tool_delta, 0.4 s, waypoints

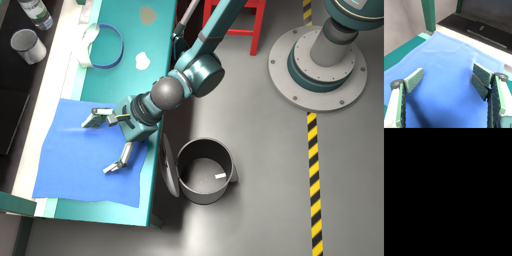R -294 945 292, -72 64 -26, -41 -9 91, 139. Camera 1720, -2 94 35, 100 2 0

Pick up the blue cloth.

R498499502500499499482
